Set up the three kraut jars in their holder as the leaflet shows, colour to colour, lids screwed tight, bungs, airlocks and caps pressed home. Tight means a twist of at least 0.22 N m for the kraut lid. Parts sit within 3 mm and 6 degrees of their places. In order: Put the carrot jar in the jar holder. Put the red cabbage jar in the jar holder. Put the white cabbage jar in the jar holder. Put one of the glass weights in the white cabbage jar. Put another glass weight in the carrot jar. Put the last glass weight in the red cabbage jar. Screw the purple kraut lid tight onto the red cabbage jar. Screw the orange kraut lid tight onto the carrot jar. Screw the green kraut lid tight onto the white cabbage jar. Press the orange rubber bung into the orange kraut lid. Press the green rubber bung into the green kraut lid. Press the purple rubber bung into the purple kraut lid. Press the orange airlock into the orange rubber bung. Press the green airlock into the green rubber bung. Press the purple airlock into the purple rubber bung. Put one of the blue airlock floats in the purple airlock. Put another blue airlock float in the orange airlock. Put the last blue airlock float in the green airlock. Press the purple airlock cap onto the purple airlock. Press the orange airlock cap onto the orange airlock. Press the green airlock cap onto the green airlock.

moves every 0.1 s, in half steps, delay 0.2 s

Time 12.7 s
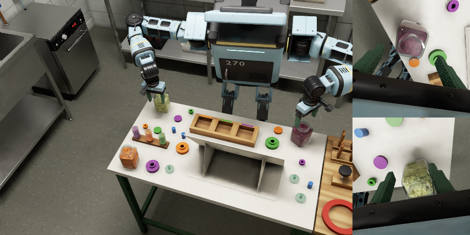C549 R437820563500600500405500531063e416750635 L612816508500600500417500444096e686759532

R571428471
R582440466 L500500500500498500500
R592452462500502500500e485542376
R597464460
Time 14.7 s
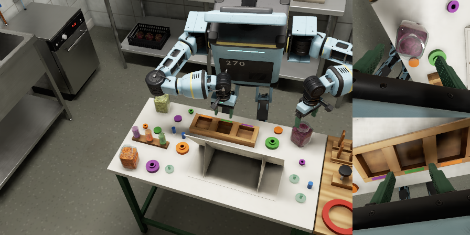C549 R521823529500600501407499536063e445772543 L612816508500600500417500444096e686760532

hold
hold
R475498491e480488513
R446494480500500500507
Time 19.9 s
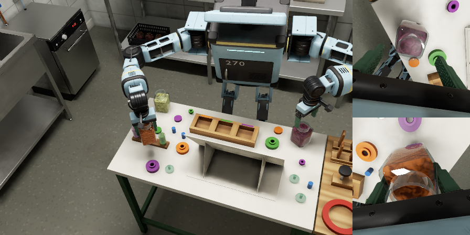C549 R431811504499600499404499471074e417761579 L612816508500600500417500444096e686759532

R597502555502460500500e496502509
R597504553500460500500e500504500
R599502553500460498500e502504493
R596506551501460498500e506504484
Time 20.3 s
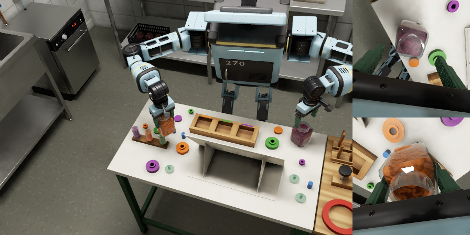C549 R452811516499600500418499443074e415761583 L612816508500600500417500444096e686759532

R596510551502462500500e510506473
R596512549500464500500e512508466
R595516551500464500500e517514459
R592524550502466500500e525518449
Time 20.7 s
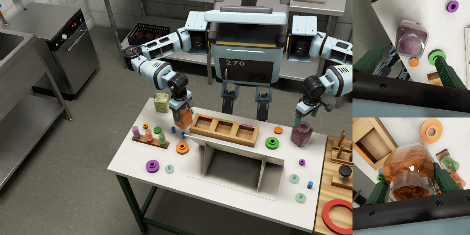C549 R473814527499600500438499421074e416762580 L612816508500600500417500444096e686759532

R585536548501470498500e529524448
R561544533500478498500e522528464
R534542521500484500500e516528480
R514524509e508514490
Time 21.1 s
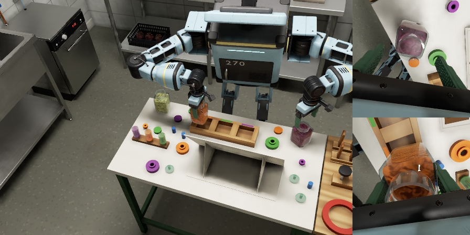C549 R493821538500600500459500409074e421766570 L612816508500600500417500444096e686759532

Re501504498
hold
R500496500500498500500
hold
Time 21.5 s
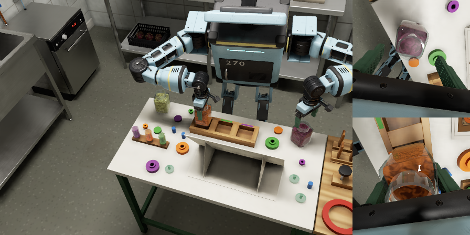C549 R495826539500600500464500407074e424770567 L612816508500600500417500444096e686759532

hold
R498518500500502498500
R498540500
R500540502
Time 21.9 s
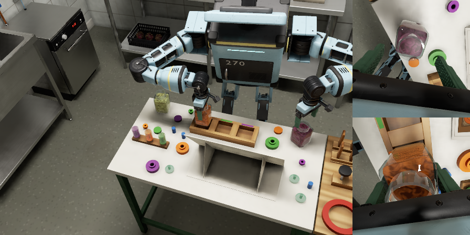C549 R495827539500600499464499407074e424770567 L612816508500600500417500444096e686759532

R502528500
R502524500
R502520500
R500510500500500500500
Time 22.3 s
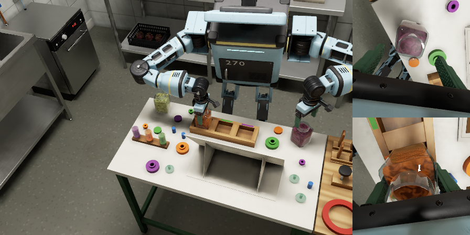C549 R495836539500600500464500407074e424775568 L612816508500600500417500444096e686759532

hold
hold
R500502500500500500518
hold
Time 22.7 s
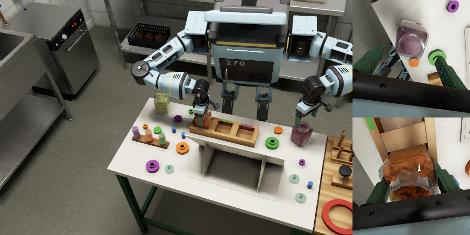C549 R495838539500600500464500407074e424777568 L612816508500600500417500444096e686759532

hold
hold
R500484500 L500512500
R500454500e495472495 L499534502
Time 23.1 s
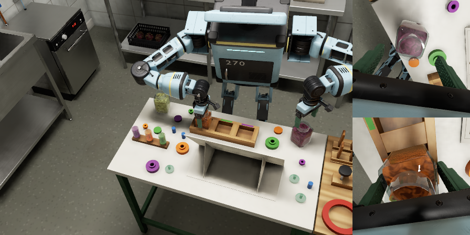C549 R495838539500600500464500407092e424777568 L612816508500600500417500444096e686759532

R500426500e496456491 L499556504
R502406500 L500570502
R496398501 L500570500
R487400505 L500560500e494512493
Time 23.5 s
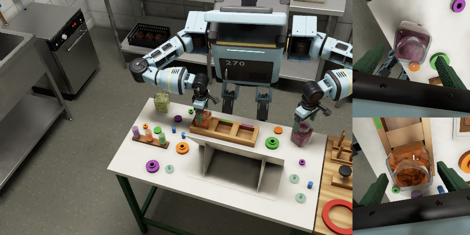C549 R495826539500600500464500407092e424771567 L612826508500600500417500444096e686762532

R472408513 L500548502
R455420519 L500538502
R434436524 L500526502500500500468
R415450531
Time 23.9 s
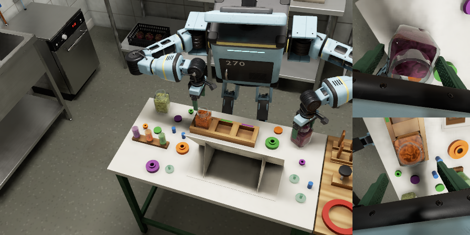C549 R491805541500600500464500407092e421760569 L612838508500600500417500444096e684765530

R400462536500500500504
R388472539
R385484542
R390494541
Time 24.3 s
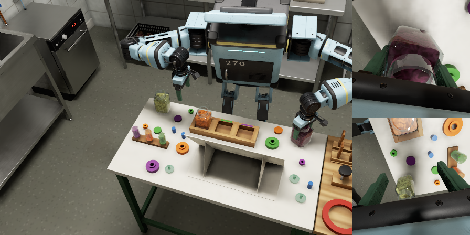C549 R471794548500600499464500407096e413756591 L612841508500600500417500444074e684766530

R410508536 L500494500
R436522526 L500484500
R464522513 L488468501500506500500
R485510506 L466454504500516500500
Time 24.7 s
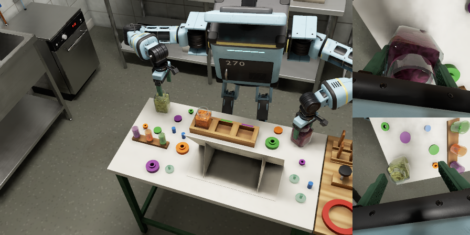C549 R449794557501600500464500407096e412756621 L612840509500600500417500444074e684766530

L440446508500526500500
L416452512500534500500
L403464515498538500500
L401474515500542500500e412496424
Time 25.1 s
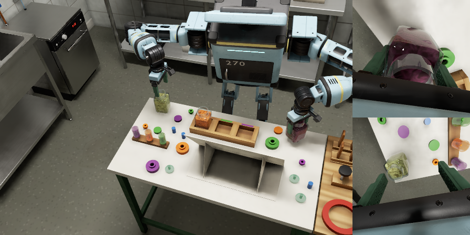C549 R446796558500600500464500407096e413756626 L603831510500600501410500457074e680765525

L401476515500544500500e405494430
L399478516500544500500e394496437
L399482518500544500500e392496445
L399482518500544502500e395494457
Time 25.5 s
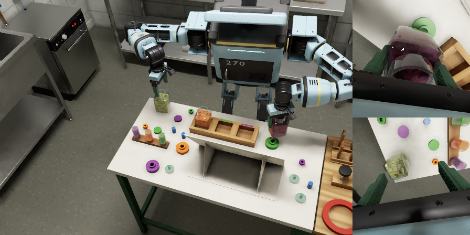C549 R446796558500600500464500407096e413755626 L581826513500600500401500488074e660765508

L399484516500542502500e393494466
L399490516500540500500e391498475
L413502515498532500500e406504485
L436514509499522502500e435508495
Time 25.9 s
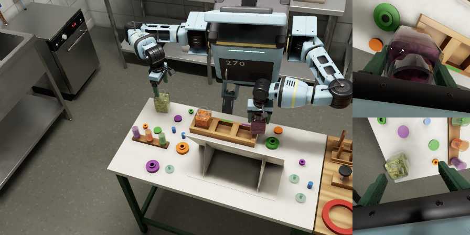C549 R446796558500600500464500407096e413756626 L558823517500600501402500521074e636764498

L465516506500514502500e463510499
L488506503e487504499
R500500500
L502496500500500500500
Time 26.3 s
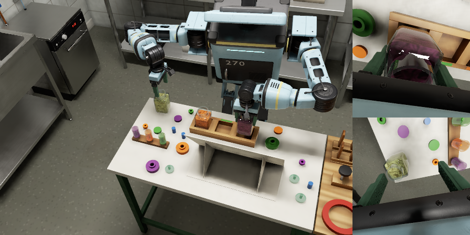C549 R446796558500600500464500407096e413755626 L546826519500600500407500536074e620766496

hold
hold
L502518500
L502540501
L502542501
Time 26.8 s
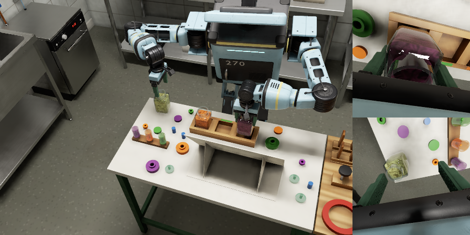C549 R446796558500600500464500407096e413756626 L546826519500600500407500536074e620766496

L500530502
L500522500
L500520502
L500510500
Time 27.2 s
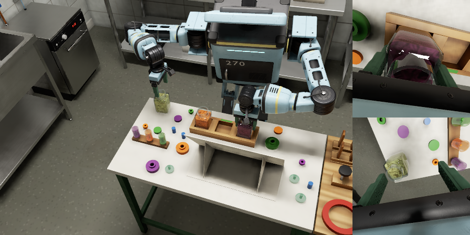C549 R446796558500600500464500407096e413756626 L547835519500600500407500536074e620771497

L500500500
hold
hold
L500500502500500500518
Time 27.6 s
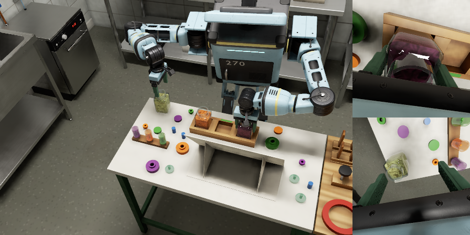C549 R446796558500600500464500407096e413756626 L547838519500600500407500536074e620773497

hold
hold
hold
L500484500
L500454500
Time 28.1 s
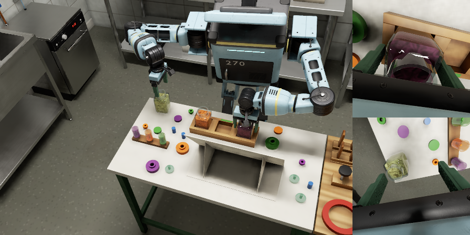C549 R446796558500600500464500407096e413756626 L547838520500600500407500536092e620773497

L500422498
L500402500
L500404502
L500422500
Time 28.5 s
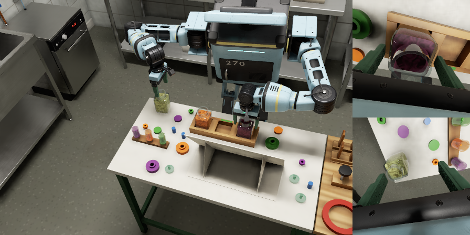C549 R446797558500600500464500407096e413756626 L547828519500600500407500536092e620768496

L500450500e498466500
L500480500
hold
hold
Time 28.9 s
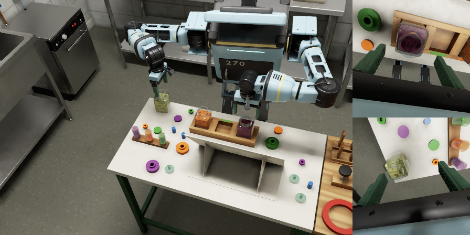C549 R446796558500600500464500407096e413755626 L547811520500600500407500536092e620758496

hold
B500502495
B501508481
B502514464
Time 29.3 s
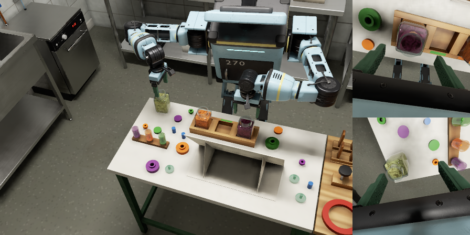C549 R446797558500600500464500407096e413755626 L547811520500600500407500536092e620758496

B502517457
B502516462
B501509478
hold
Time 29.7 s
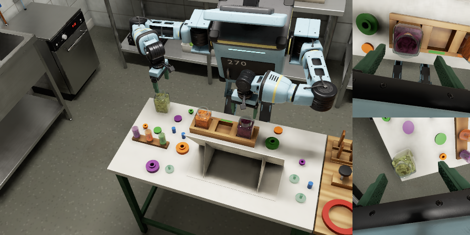C549 R447796566500600500455500411096e420755637 L544811519500600500411500545092e614758489

hold
hold
hold
hold
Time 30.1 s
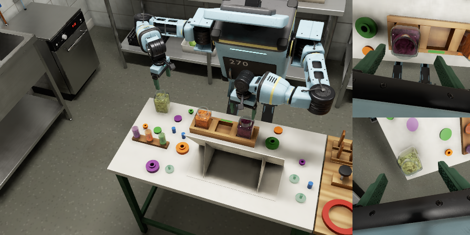C549 R448797570500600500452500412096e424755642 L542811519500600500412500548092e612758486

hold
hold
R483516517500492500500 L521496483500490500495
R468534534500484500500 L549492460500476500483
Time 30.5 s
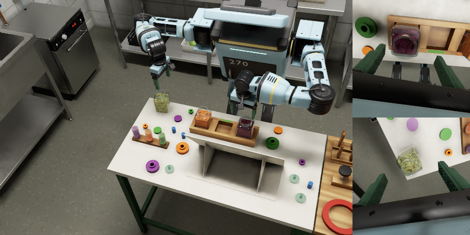C549 R448796570500600500452500412096e423755642 L543811519500600500412500548092e612758486

R467552538500478500500 L575492439500460500500
R472568532500476500500 L595498423500446500486
R482572520500478500500 L603504416500438500500
R493562509501482502500 L602510414500434500486e617500530
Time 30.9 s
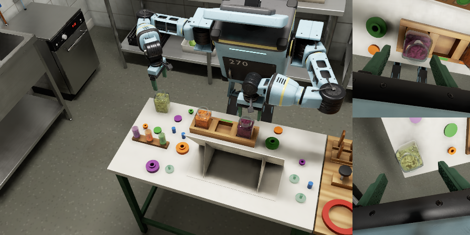C549 R442804576500600500462500408096e427754651 L552810511500600500405500532075e625757486

R499538503501490502500 L600522415499430498500
L596536414499430498487
L591554418500432500500
R500500500500500500500 L585568420500434500500
